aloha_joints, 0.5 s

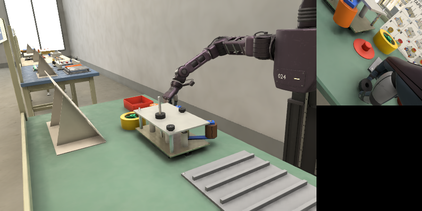R joints 89 101 -115 97 105 -30 -28, 357 -485 20, -1 0 -100, 98 19 0, 12, tips 13 22 104, 12 56 105, 5 38 53, -9 34 48, -18 34 43. Torso joints 665. Base. Camera 968 614 445, -42 -86 -30, -89 46 -7
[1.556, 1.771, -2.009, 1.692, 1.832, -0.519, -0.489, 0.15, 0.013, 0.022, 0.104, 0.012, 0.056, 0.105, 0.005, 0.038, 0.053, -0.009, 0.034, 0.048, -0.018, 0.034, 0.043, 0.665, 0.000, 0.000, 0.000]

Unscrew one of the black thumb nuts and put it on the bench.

[1.533, 1.755, -2.010, 1.683, 1.844, -0.495, -0.495, 0.00, 0.014, 0.035, 0.101, 0.015, 0.041, 0.102, 0.005, 0.038, 0.053, -0.009, 0.035, 0.047, -0.018, 0.034, 0.043, 0.664, 0.000, 0.000, 0.000]
